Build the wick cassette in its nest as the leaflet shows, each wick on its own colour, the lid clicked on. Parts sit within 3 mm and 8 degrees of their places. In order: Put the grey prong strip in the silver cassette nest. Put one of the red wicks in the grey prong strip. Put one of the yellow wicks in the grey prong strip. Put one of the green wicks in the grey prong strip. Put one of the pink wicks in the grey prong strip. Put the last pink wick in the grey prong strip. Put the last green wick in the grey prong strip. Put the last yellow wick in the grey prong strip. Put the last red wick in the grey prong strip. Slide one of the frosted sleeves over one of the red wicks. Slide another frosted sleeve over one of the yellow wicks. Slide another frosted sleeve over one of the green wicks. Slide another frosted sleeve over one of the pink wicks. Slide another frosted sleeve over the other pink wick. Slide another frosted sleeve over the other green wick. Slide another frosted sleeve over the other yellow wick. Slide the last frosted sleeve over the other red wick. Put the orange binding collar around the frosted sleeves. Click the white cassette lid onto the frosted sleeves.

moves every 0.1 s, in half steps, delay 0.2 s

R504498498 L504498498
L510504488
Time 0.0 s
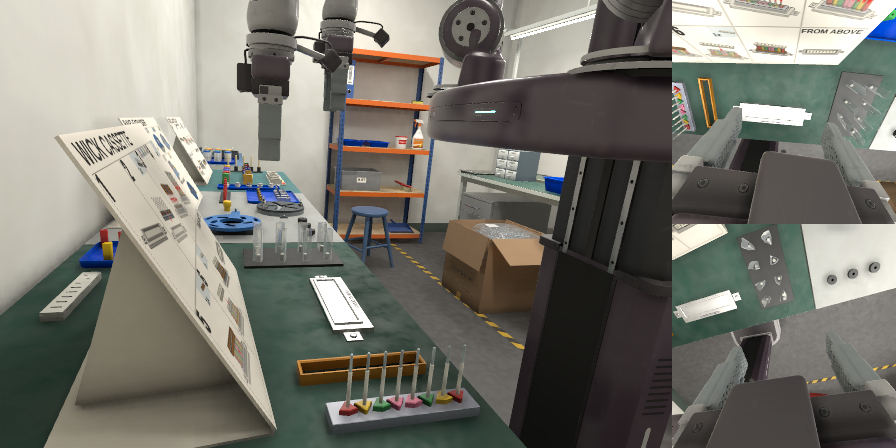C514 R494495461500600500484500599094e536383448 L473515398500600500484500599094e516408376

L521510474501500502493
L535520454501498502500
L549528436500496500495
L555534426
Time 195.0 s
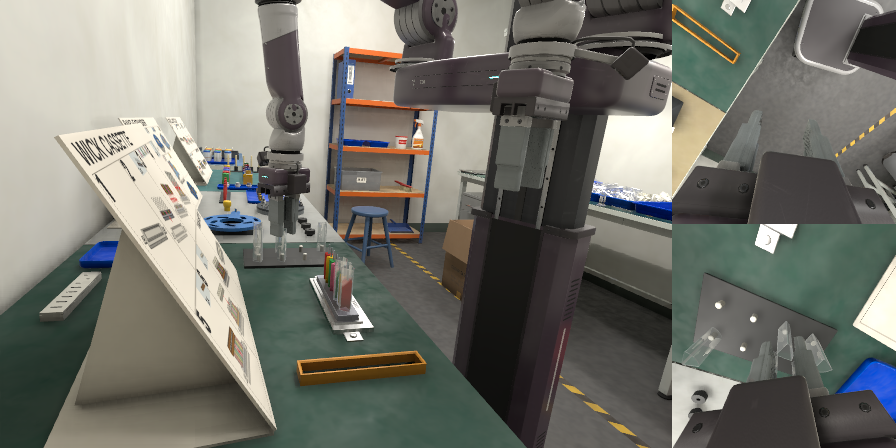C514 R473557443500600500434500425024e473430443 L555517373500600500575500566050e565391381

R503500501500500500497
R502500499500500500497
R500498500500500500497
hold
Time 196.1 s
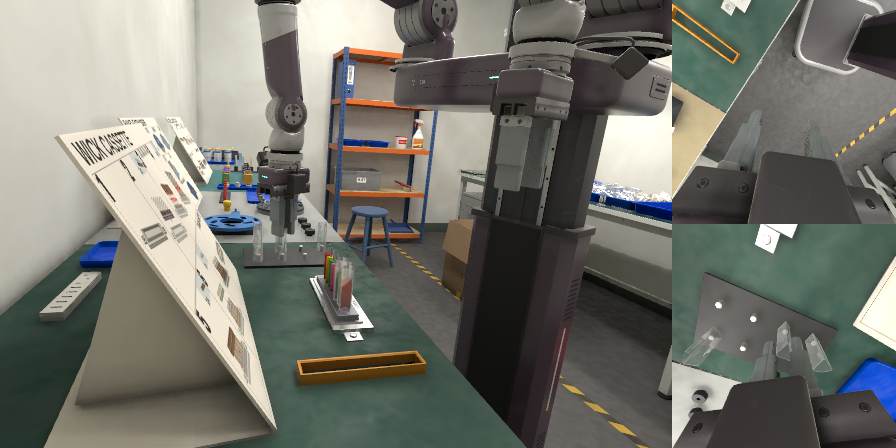C514 R473557443500600500434500425018e473430443 L555517373500600500575500566050e565391381

R501460502500502500500
R503442501500504500500
R504422498500508500500
R507414492500512500500
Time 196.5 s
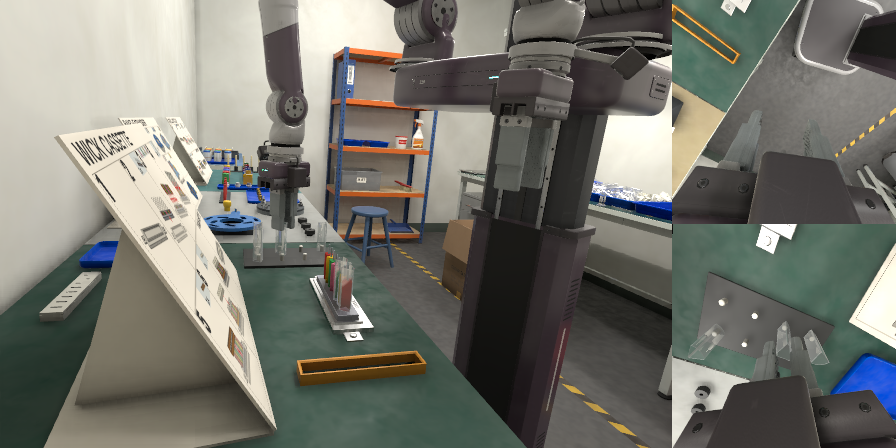C514 R472551444500600499434500425018e474422445 L555517373500600500575500566050e565391381

R521428465502520499500
R536450436502526499500
R549474418500530500500
R556490415500532500500
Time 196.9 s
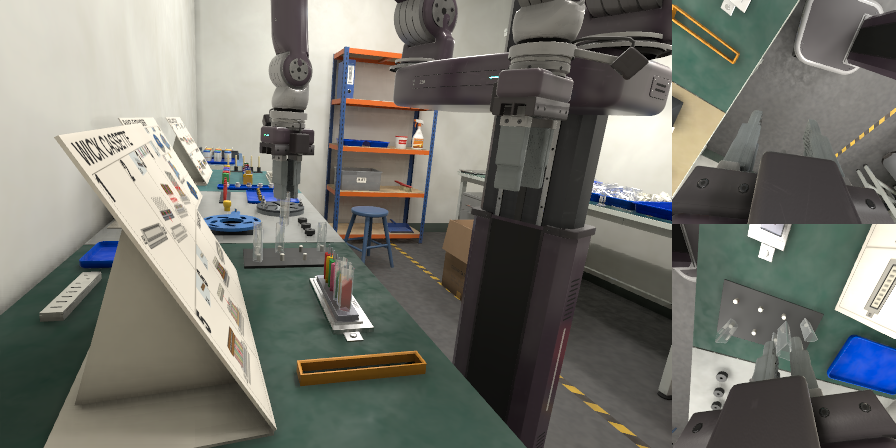C514 R475535439500600500425499433018e483408441 L555517373500600500575500566050e565391381

R559498416500532500500
R556498415499530498500
R552498415499530498500
R549496414500530500500
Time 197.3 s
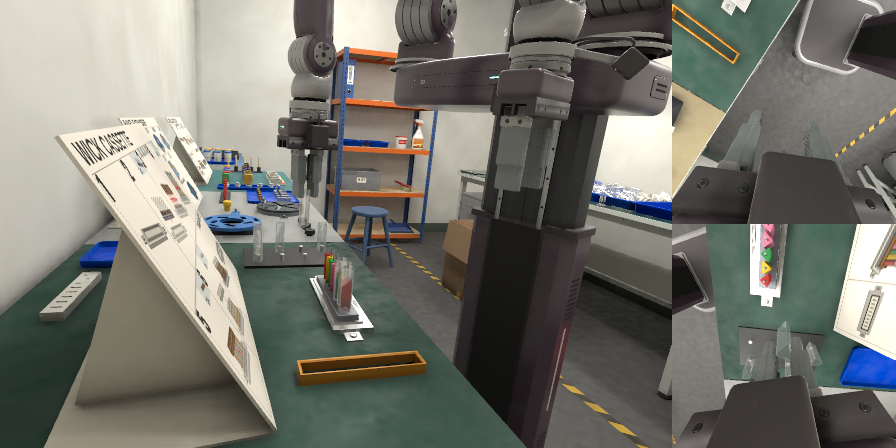C514 R488534422499600500412499452018e495407426 L555517373500600500575500566050e565391381

R541498420500526500500
R533498426500520500500
R526504443500512500500
R518508460498506501500
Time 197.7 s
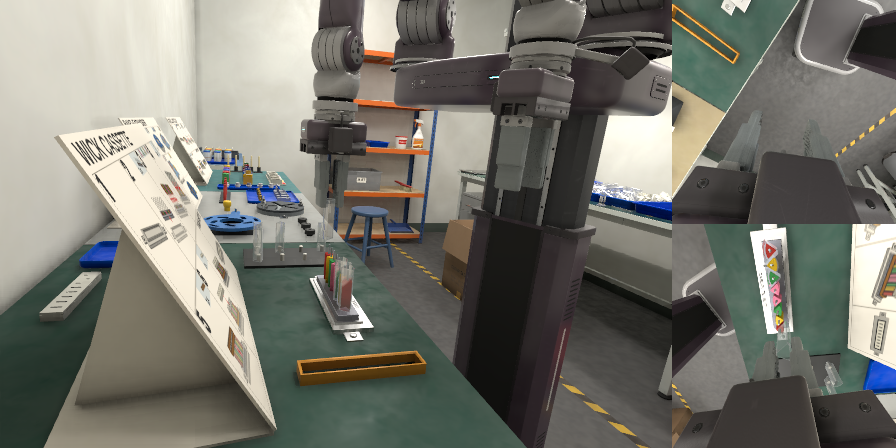C514 R496534407500600500405500469018e503408419 L555517373500600500575500566050e565391381

R509510478
R504510494
R501506502499500498500
hold
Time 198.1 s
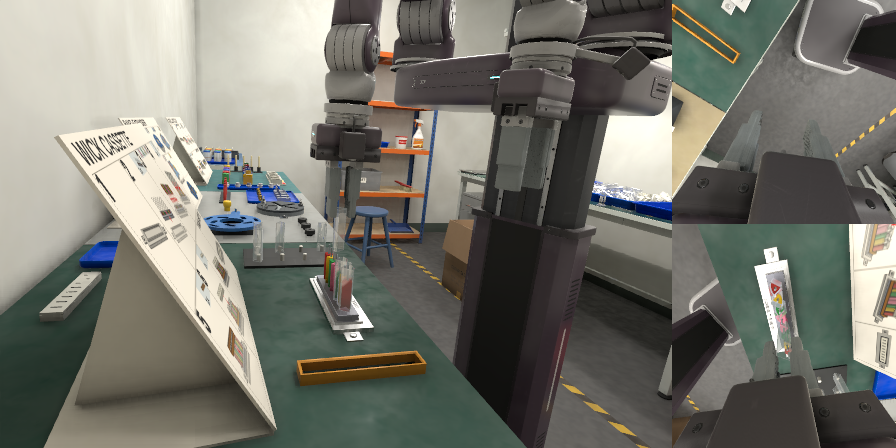C514 R500536397499600500403499475018e508411414 L555517373500600500575500566050e565391381

hold
hold
R503502501
R502506499
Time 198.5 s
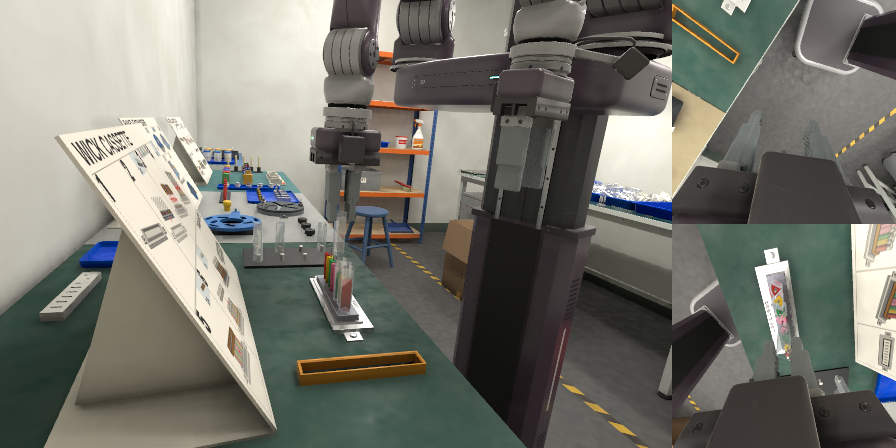C514 R500536397500600500403500475018e508412414 L555517373500600500575500566050e565391381

R502510499
R501510502
R504510503
R504508500
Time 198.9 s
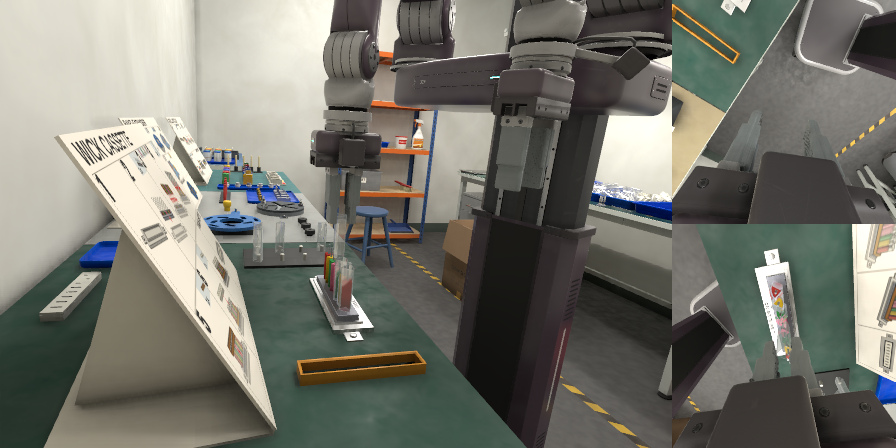C514 R501538397500600500403500475018e508414413 L555517373500600500575500566050e565391381

R504508500
R503506501
hold
hold
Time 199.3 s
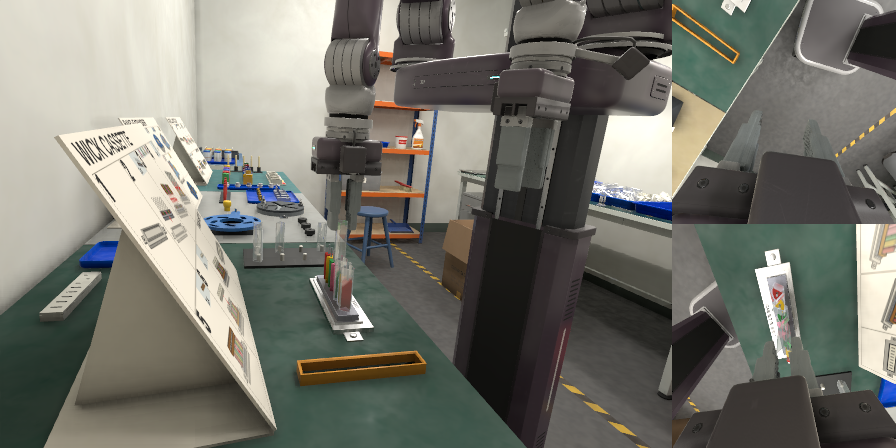C514 R501540397500600500403500475018e508415413 L555517373500600500575500566050e565391381

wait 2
R499502503
R500504504
R500504504
R499504503
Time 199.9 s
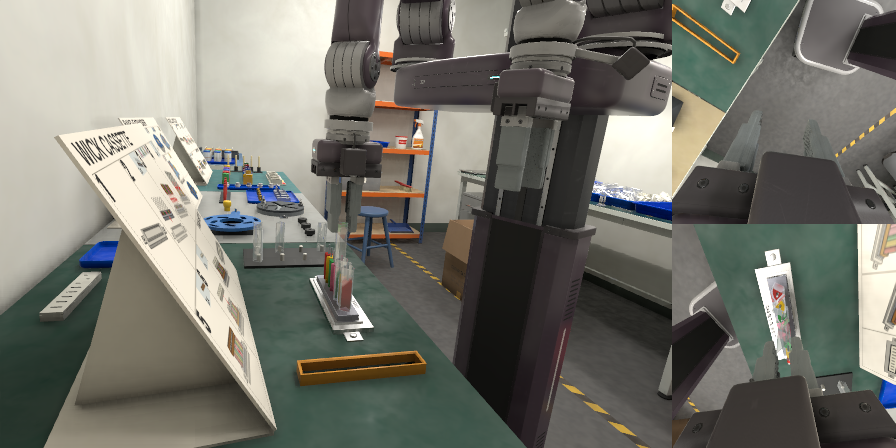C514 R501541397500600500403500475018e508416412 L555517373500600500575500566050e565391381

hold
hold
hold
hold
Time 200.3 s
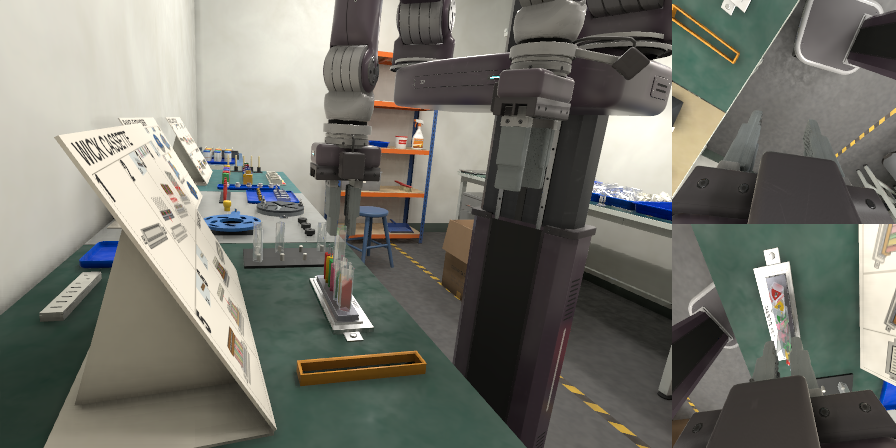C514 R501542397500600500403500475018e508417412 L555517373500600500575500566050e565391381

R503500501
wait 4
R502500504
hold
hold
R501502502
hold
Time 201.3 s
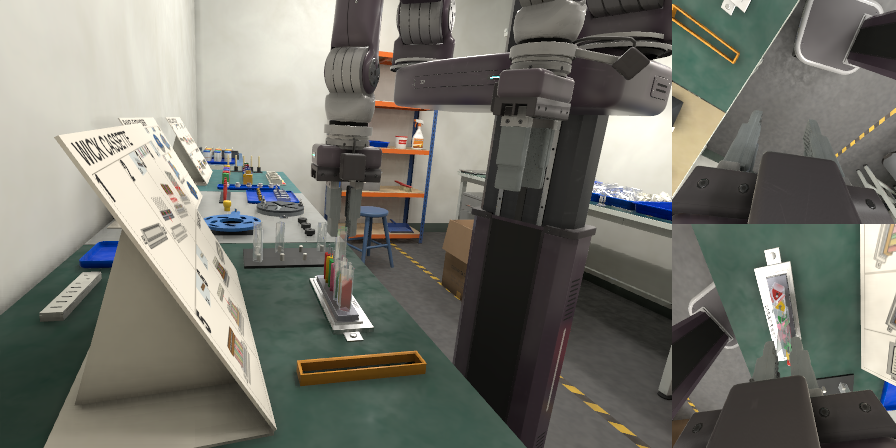C514 R501542397500600500403500475018e508417412 L555517373500600500575500566050e565391381

hold
hold
R501506502
R501512502
R501514502
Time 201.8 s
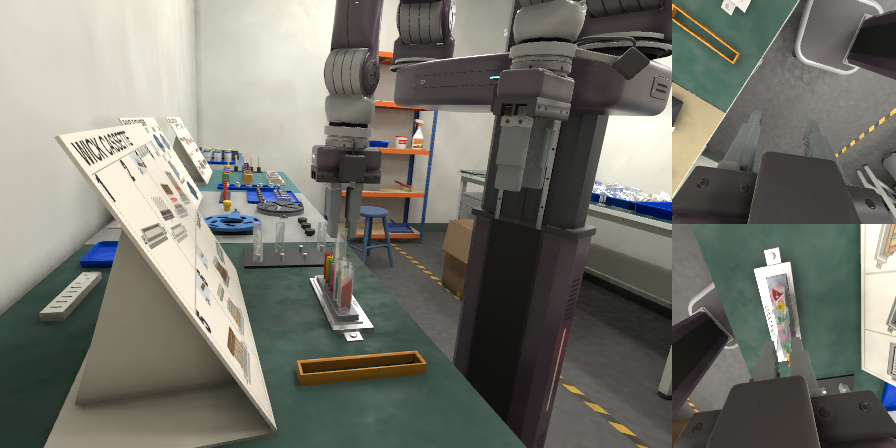C514 R501543397500600500403500475018e508418412 L555517373500600500575500566050e565391381

R501514502
R499514503
R499514503
R501514502
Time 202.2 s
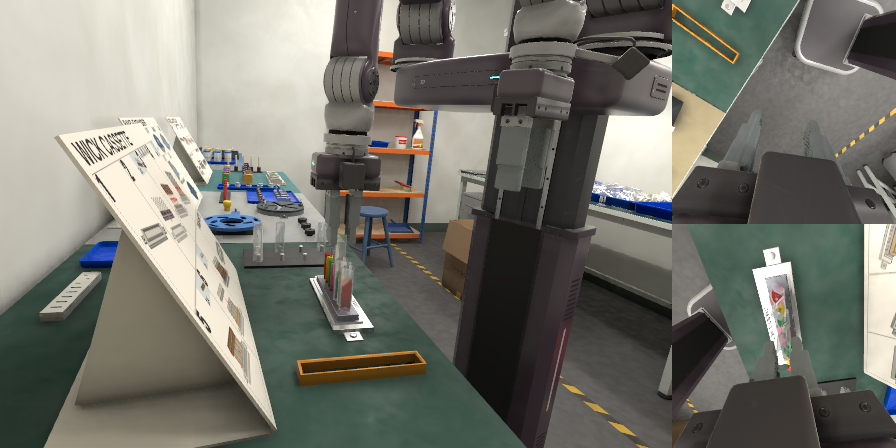C514 R501546397500600500403500475018e507421411 L555517373500600500575500566050e565391381

R501514502
R502516504
R502516504
R501512502
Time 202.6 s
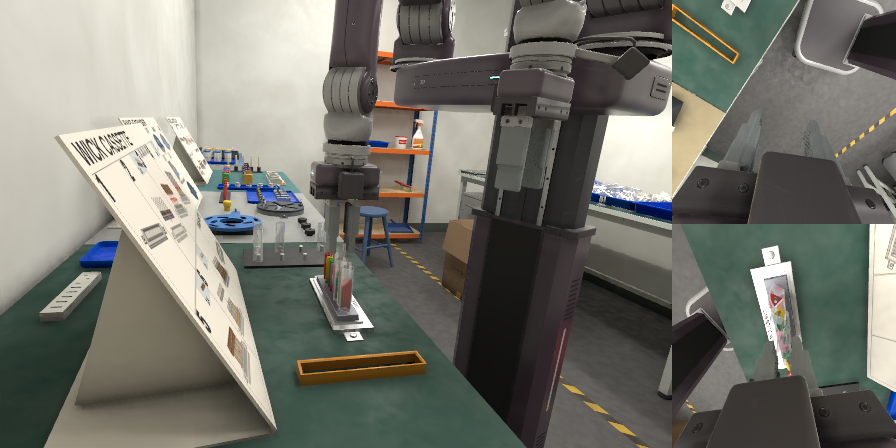C514 R501550397500600500403500475018e507425410 L555517373500600500575500566050e565391381

R501508502
R503506501
R503504501
R501506502
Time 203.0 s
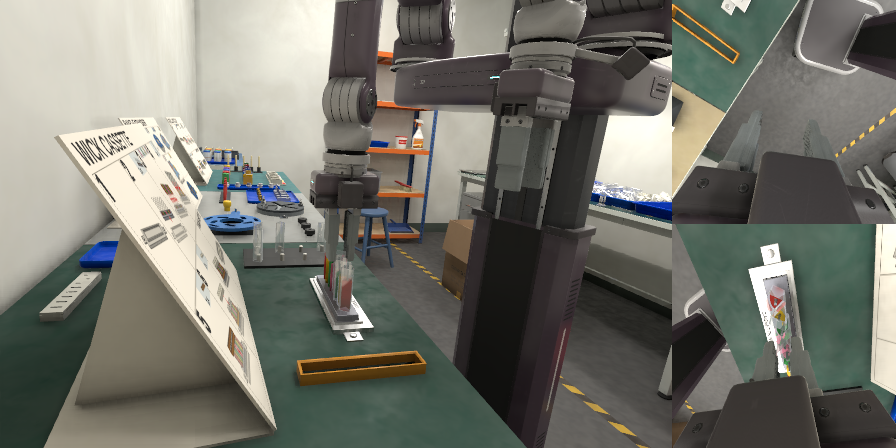C514 R501552397500600500403500475018e507427410 L555517373500600500575500566050e565391381

R499504503
R499502503
hold
hold
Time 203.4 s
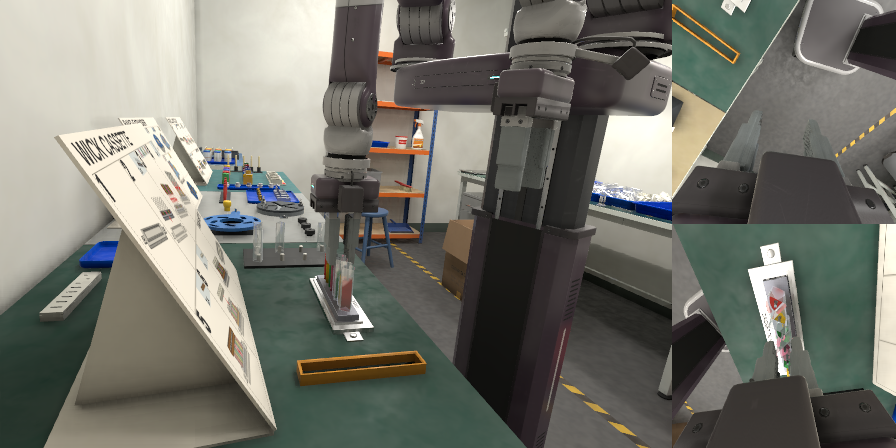C514 R501554397500600500403500475018e507428409 L555517373500600500575500566050e565391381

hold
R499500503500500500507
hold
R501500502
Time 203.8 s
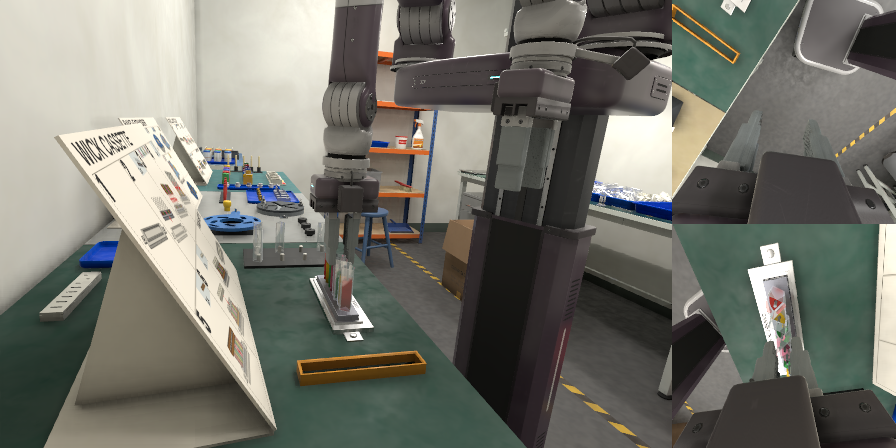C514 R501554397500600500403500475025e506428409 L555517373500600500575500566050e565391381

hold
hold
hold
R501492502
R501484502
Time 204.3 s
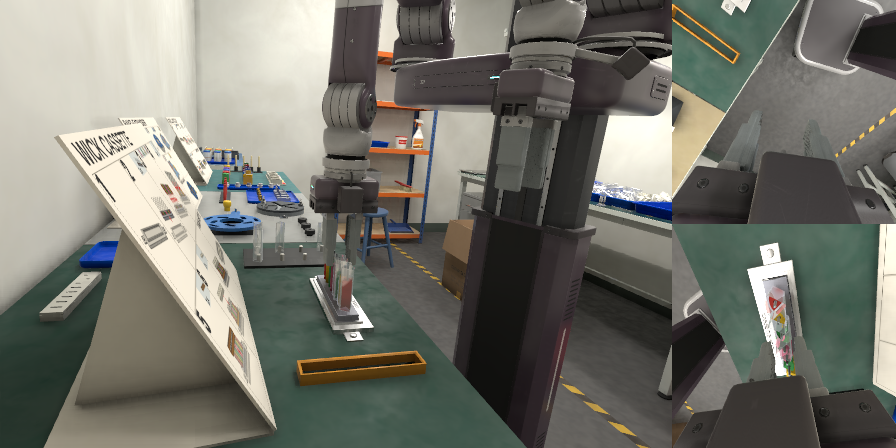C514 R501554397500600500403500475025e507428409 L555517373500600500575500566050e565391381

R501474502
R499468507500500500503
R489464532500496500500
R477464558500492500500
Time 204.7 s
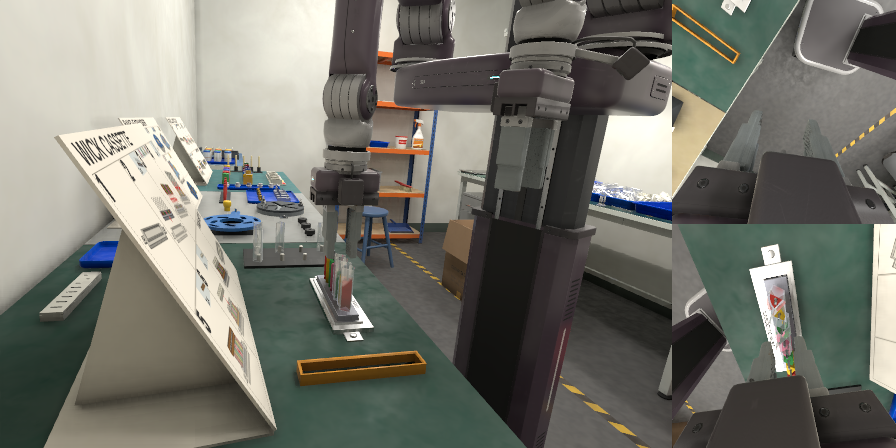C514 R501549397500600500403500475027e507423410 L555517373500600500575500566050e565391381

R466478577500488500500
R458494583500486500500
R455502586500486500500
R452502585500484500500
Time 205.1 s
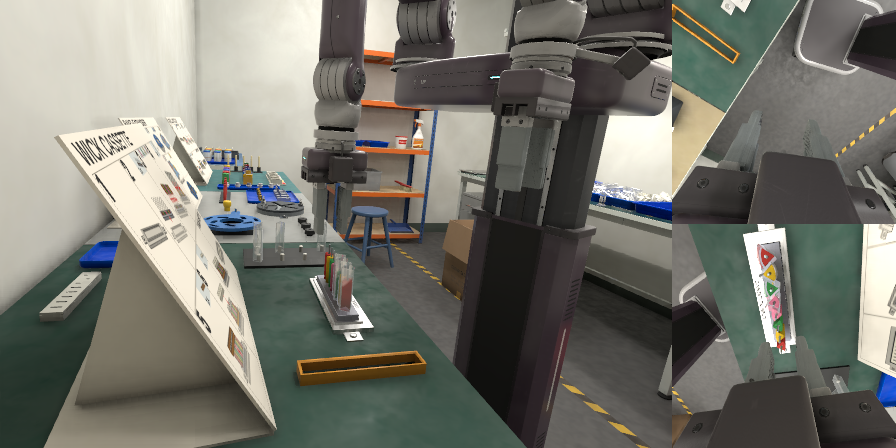C514 R495544409500600499405499468028e501418415 L555517373500600500575500566050e565391381

R454500584500484500500
R456500584501486502500
R454500584503486501500
R452500584503484501500
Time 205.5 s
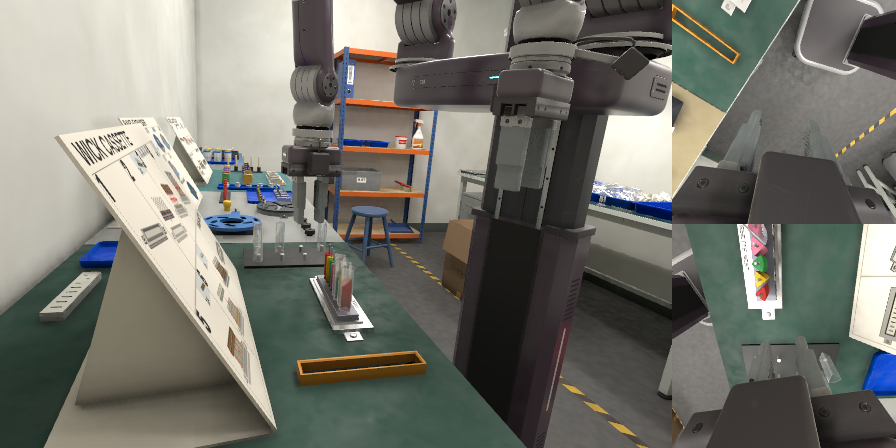C514 R484545429500600499410500457028e484418430 L555517373500600500575500566050e565391381

R452502584501484502500
R454502584501486502500
R462508576501488502500
R471514563503490501500
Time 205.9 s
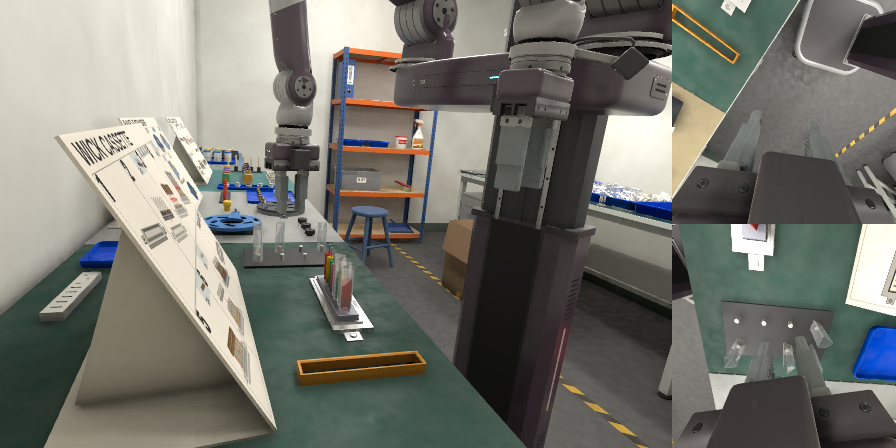C514 R474545446500600499415500447028e473418447 L555517373500600500575500566050e565391381

R483518544
R493520523
R497518508501498502500
R501512502
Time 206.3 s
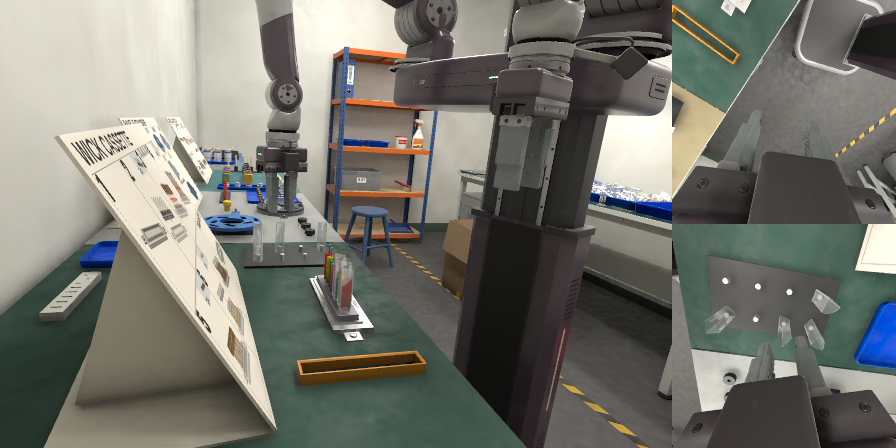C514 R469549456500600500418500443028e468422456 L555517373500600500575500566050e565391381

R500504500500500500500
hold
hold
hold
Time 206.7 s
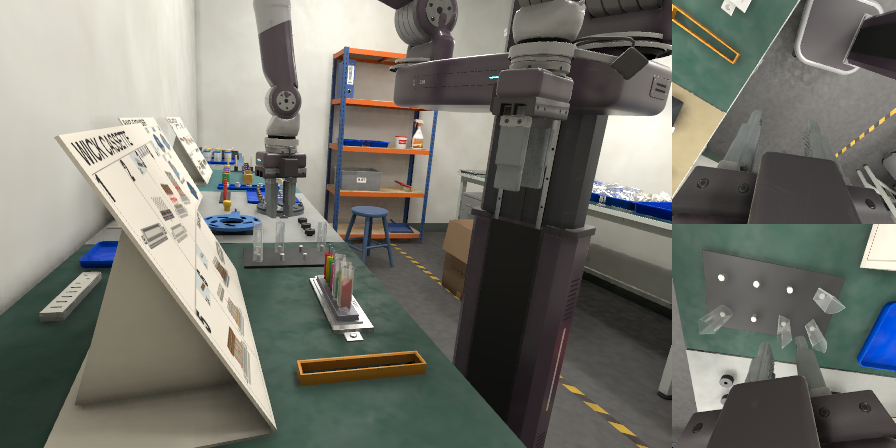C514 R469551456500600500418500443028e468424456 L555517373500600500575500566050e565391381

R504504498
R504512498500502500500
R504516498
R502518499
R502518499
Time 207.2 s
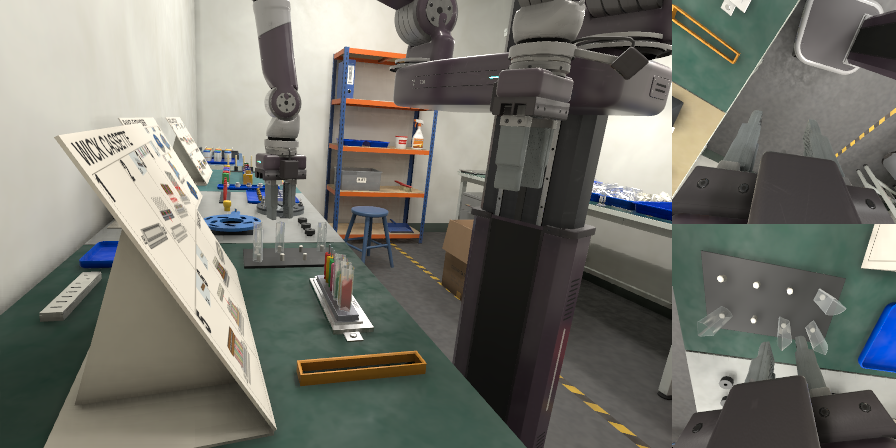C514 R469553456500600500417500444028e467426455 L555517373500600500575500566050e565391381

R501514502
R501510502
R503508501
R502504499
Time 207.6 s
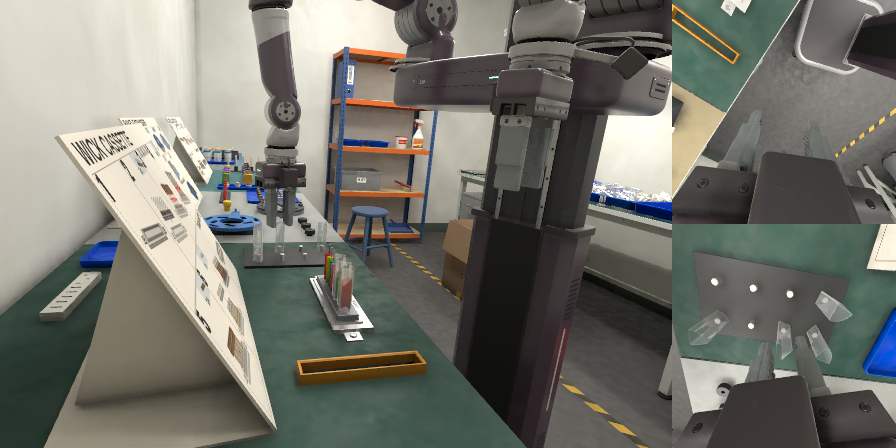C514 R469556456500600500417500444028e467430455 L555517373500600500575500566050e565391381

hold
hold
hold
R503498501500500500497
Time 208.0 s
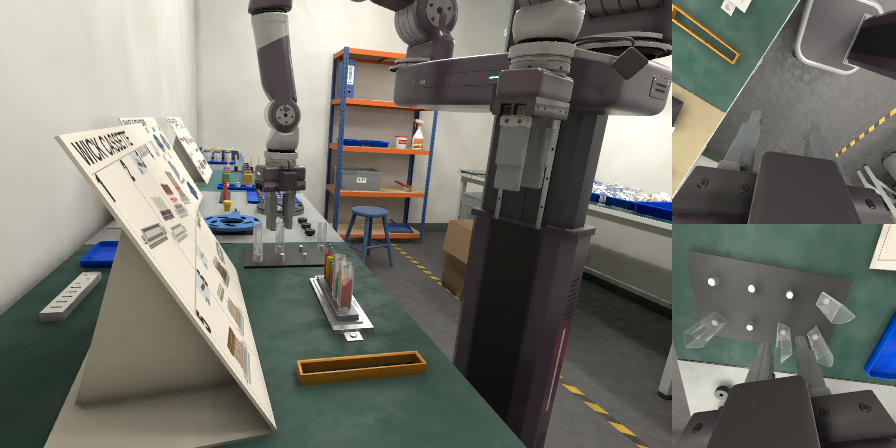C514 R469557456500600500417500444028e467430455 L555517373500600500575500566050e565391381

hold
R503498501500500500497
hold
R500498500499500503497
hold
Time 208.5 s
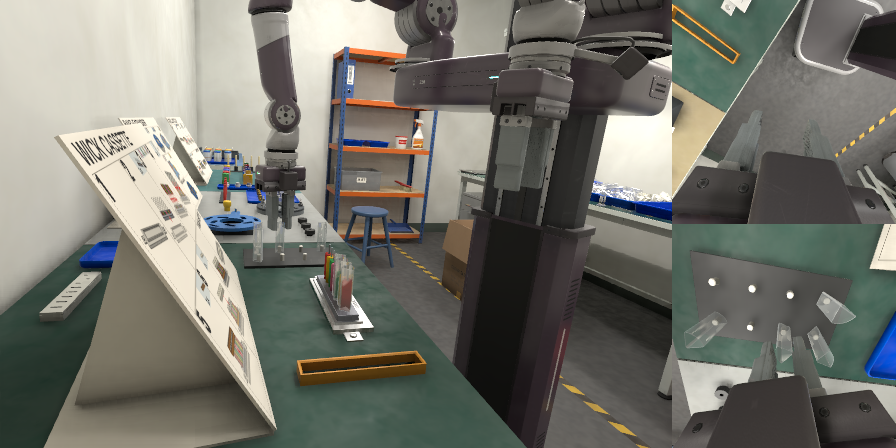C514 R469557456500600500417500444023e467430455 L555517373500600500575500566050e565391381

R503498501500500500497
hold
R503498501500500500497
hold
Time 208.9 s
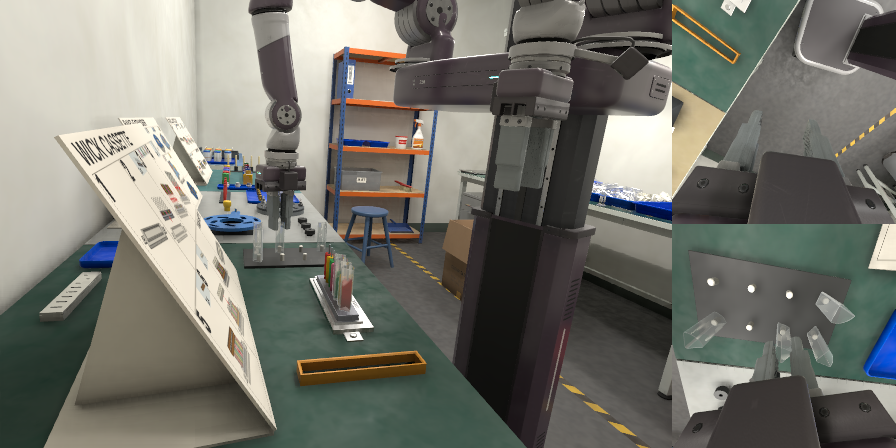C514 R469557456500600500417500444018e467430455 L555517373500600500575500566050e565391381

R500500500500500500497
hold
R500498500500500500497
R503498501
hold
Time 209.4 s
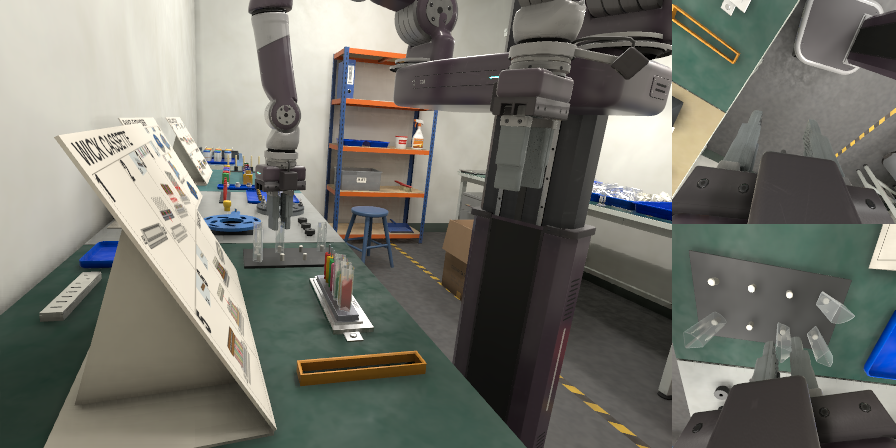C514 R469557456500600500417500444018e467430455 L555517373500600500575500566050e565391381

R503494501
R503484501
R503468501500502500500
R502452499
R504434498500504500500
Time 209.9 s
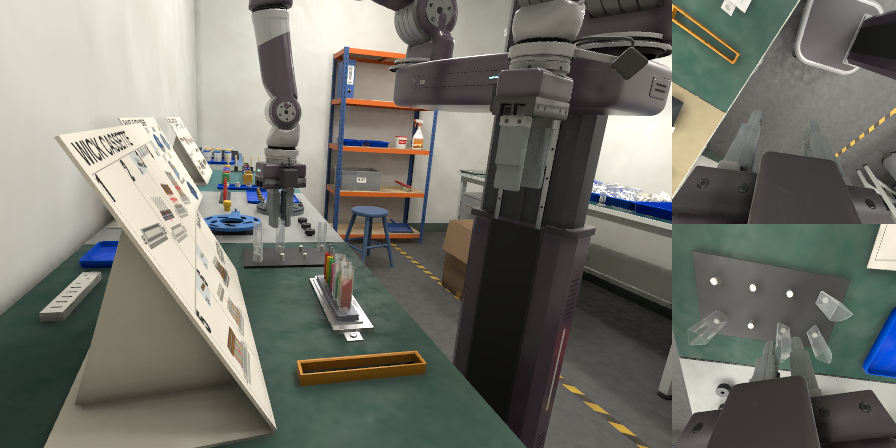C514 R469555456500600500417500444018e467429455 L555517373500600500575500566050e565391381

R504416500500506500500
R514418484500508500500
R528440453500512500500
R542462426500514500500
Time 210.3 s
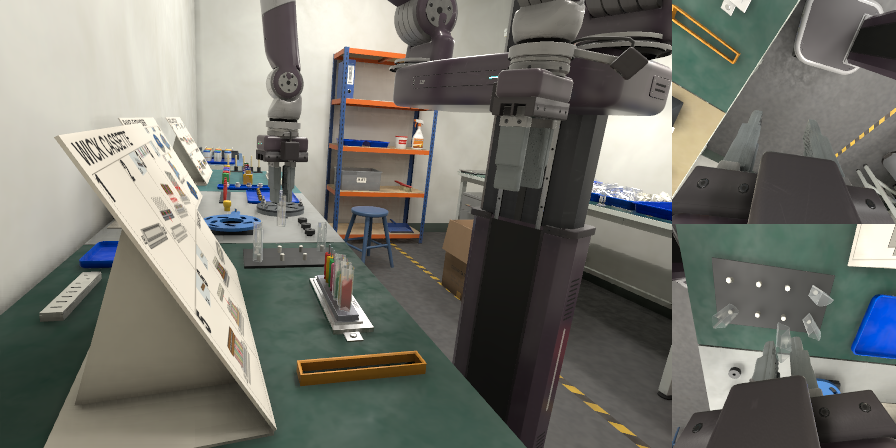C514 R470538454499600499415499448018e473411455 L555517373500600500575500566050e565391381

R548480416499514498500
R552492415499514498500
R551496413500516500500
R552500415500516500500
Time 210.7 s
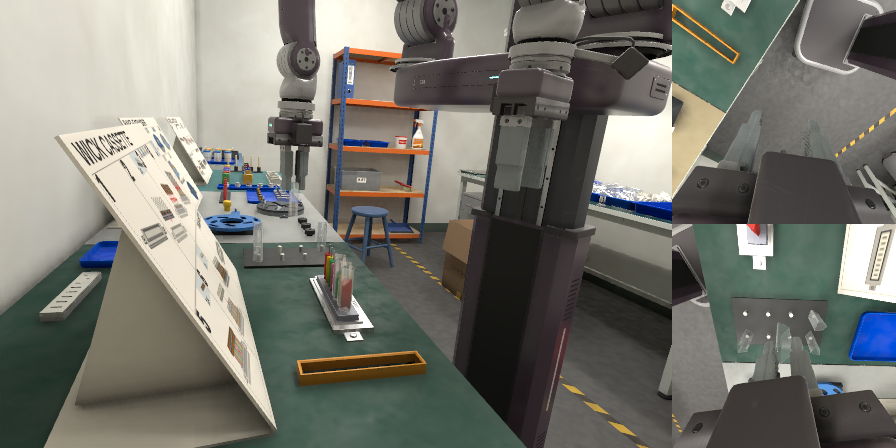C514 R480533438500600500410500457018e483406440 L555517373500600500575500566050e565391381

R550500416499516498500
R549500414499516498500
R548500410498514501500
R542500413498512501500
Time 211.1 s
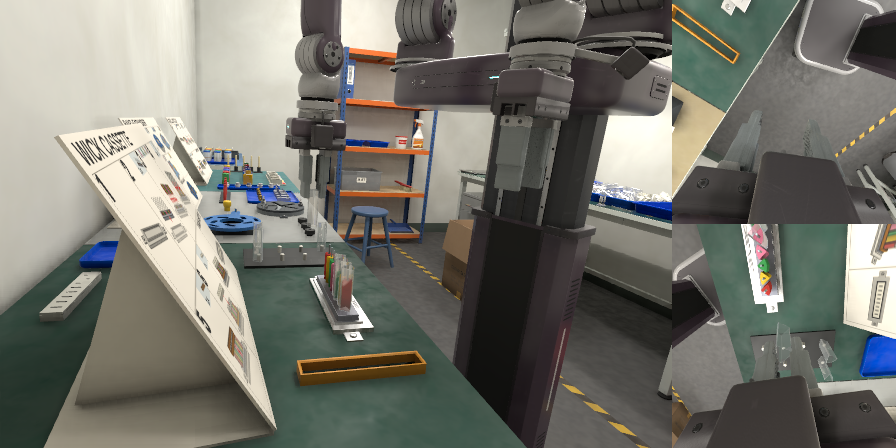C514 R491534420500600500405500468018e495407426 L555517373500600500575500566050e565391381

R536500423500510500500
R528504438500506500500
R517510458500504500500
R509512478
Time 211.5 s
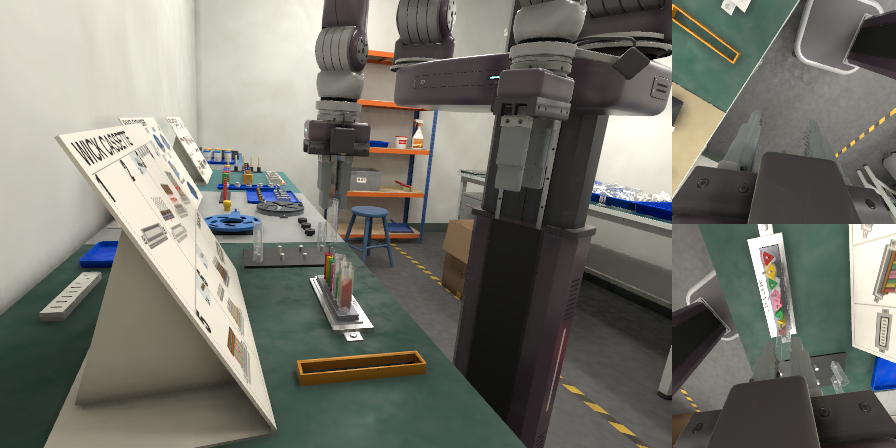C514 R498534404500600500403500475018e505409418 L555517373500600500575500566050e565391381

R504512494
R503508501
hold
hold
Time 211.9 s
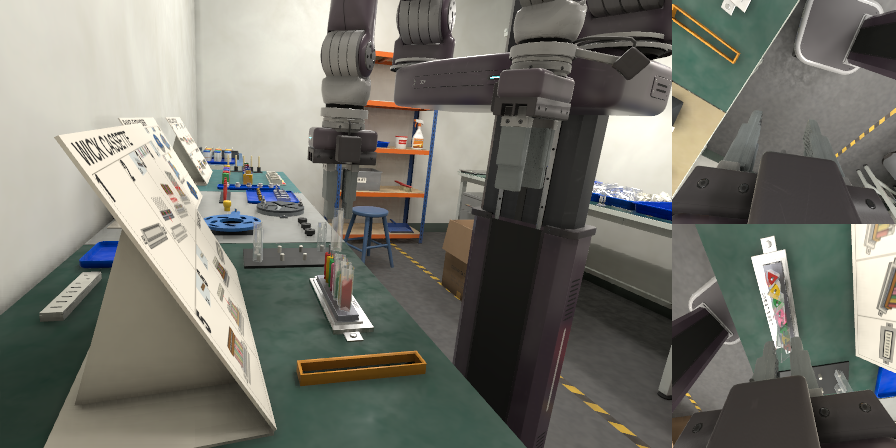C514 R499537401500600500403500475018e507412416 L555517373500600500575500566050e565391381

hold
R501502502
R502506504
R502508504
